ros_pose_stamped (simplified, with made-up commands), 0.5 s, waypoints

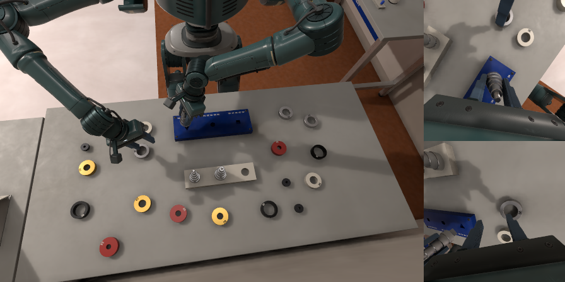R 409 -249 72, -6 35 -94, 16 -92 -35, 50. L 345 -101 109, 8 -25 -96, -94 -35 2, 33. Base. Camera 729 -79 787, -39 8 -92, 13 99 3
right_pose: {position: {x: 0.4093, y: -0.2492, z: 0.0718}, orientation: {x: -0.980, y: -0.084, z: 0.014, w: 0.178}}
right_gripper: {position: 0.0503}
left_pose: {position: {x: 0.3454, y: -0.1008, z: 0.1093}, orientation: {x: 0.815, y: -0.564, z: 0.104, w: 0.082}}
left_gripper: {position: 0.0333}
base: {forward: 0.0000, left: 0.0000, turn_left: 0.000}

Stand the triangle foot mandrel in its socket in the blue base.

right_pose: {position: {x: 0.4090, y: -0.2492, z: 0.0718}, orientation: {x: -0.980, y: -0.084, z: 0.014, w: 0.178}}
left_pose: {position: {x: 0.3422, y: -0.0980, z: 0.0880}, orientation: {x: 0.815, y: -0.565, z: 0.103, w: 0.083}}
left_gripper: {position: 0.0207}
base: {forward: -0.0005, left: -0.0001, turn_left: 0.000}
